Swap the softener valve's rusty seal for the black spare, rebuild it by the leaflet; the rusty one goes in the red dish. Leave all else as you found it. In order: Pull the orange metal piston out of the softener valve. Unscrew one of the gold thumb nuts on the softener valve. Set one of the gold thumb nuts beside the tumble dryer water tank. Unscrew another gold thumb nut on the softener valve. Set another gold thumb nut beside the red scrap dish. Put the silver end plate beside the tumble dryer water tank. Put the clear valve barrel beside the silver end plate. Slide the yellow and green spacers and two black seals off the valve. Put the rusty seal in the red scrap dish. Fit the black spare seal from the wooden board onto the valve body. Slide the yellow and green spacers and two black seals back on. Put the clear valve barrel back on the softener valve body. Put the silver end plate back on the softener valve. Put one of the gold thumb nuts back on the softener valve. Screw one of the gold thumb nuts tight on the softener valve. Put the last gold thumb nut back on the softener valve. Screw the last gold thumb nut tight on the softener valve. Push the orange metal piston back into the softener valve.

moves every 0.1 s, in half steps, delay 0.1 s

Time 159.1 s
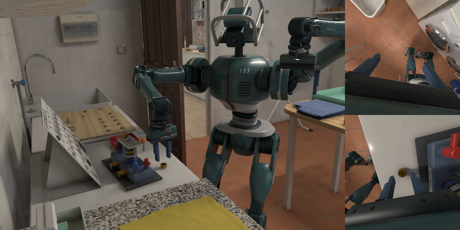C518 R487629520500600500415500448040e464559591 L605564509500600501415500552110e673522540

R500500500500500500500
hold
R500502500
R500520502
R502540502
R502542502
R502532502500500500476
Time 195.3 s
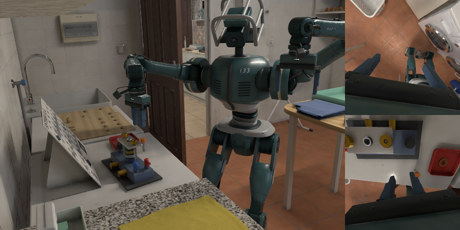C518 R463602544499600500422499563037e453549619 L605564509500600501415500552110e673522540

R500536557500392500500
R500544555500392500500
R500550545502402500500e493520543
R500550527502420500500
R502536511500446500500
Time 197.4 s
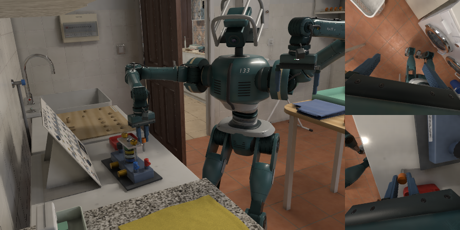C518 R463628562500600500415500448022e448562635 L605564509500600501415500552110e673522540

hold
R500496500
R500478500
R498454498
R498428489
R497410475
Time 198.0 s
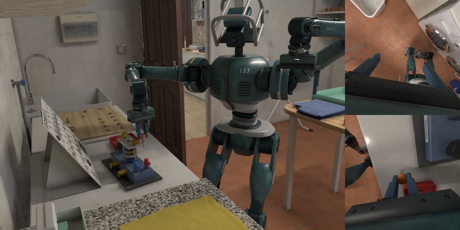C518 R463621561500600500415499448022e448560635 L605564509500600501415500552110e673522540

R495406456e509458457
R493412439
R489422426
R487430417
R484440411
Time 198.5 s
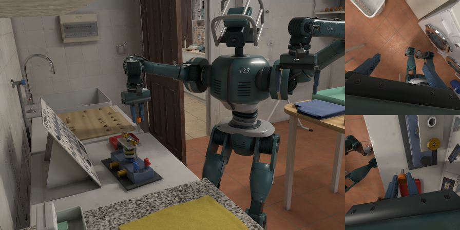C518 R461597546500600500415500448022e451551623 L605564509500600501415500552110e673522540

R484450404
R485464401
R486476403
R488498422
R491516447
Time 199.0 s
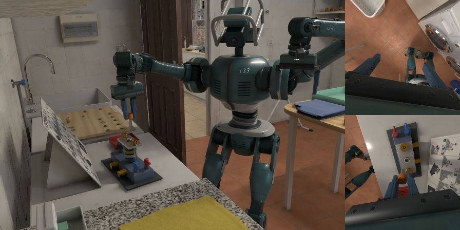C518 R457586521500600500415500448022e463546596 L605564509500600501415500552110e673522540

R494516472
hold
hold
hold
hold
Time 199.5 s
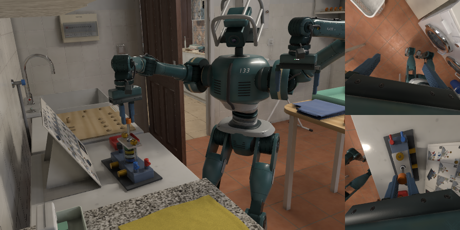C518 R457589516500600500415500448022e469547589 L605564509500600501415500552110e673522540

R496514501
R496530501
R496534501
R498526502
R500514502
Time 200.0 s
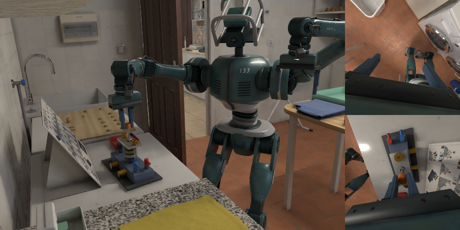C518 R456594516500600500415500448022e467549589 L605564509500600501415500552110e673522540

hold
hold
hold
R498518500
R498536500
R498544498
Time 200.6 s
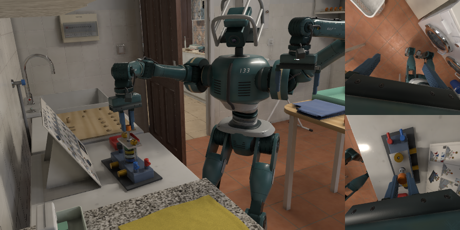C518 R456597516500600500415500448021e466551590 L606564509500600501415500552110e673522540

R498538498
R498528498
R498520500
hold
hold
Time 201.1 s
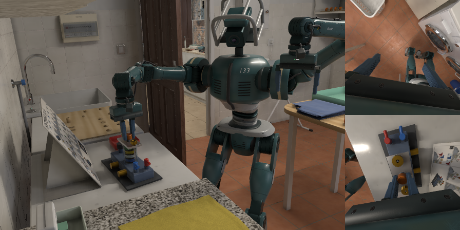C518 R456605516500600500415500448021e465555590 L606564509500600501415500552110e673522540

hold
R497504497
R497496497
R497494497
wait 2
R497494497500500500515
hold
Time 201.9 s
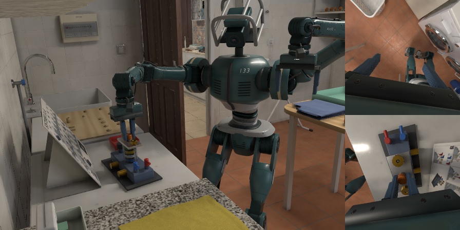C518 R456605516500600500415500448021e465555590 L605564509500600501415500552110e673522540

hold
hold
hold
hold
R502486500
R502458502
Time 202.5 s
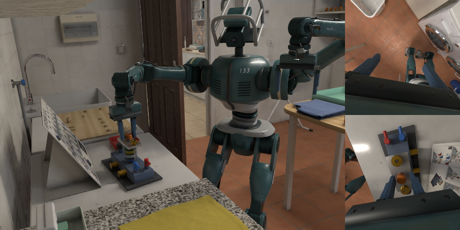C518 R456604515500600500415500448036e466554590 L605564509500600501415500552110e673522540

R509434516500500500540e501460515
R522426540500500500540
R534424562500500500540
R542426581500500500535
R546440581
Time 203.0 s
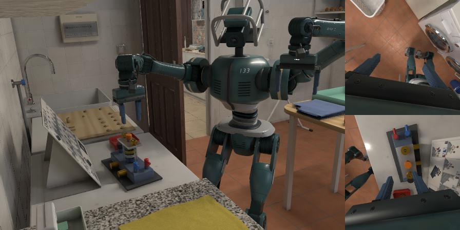C518 R460588523500600500415500448054e463545597 L605564509500600501415500552110e673522540

R543464569
R529484545
R512496519
R503500505
hold
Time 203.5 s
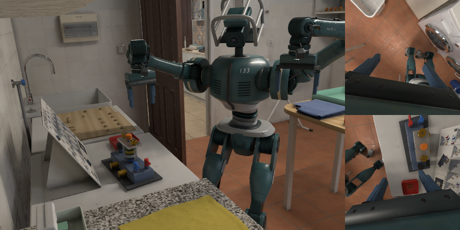C518 R469578538499600499415499448080e458541611 L605564509500600501415500552110e673522540

hold
hold
hold
hold
hold
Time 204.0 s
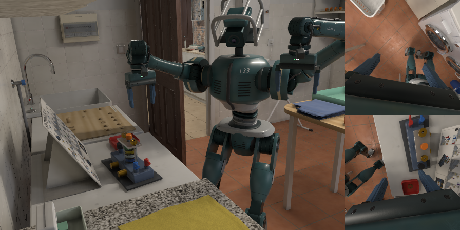C518 R469579538500600500415500448080e458541611 L605564509500600501415500552110e673522540

hold
hold
hold
hold
hold
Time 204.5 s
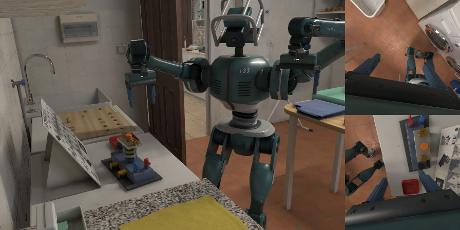C518 R469579538500600500415500448080e458541611 L605564509500600501415500552110e673522540

done
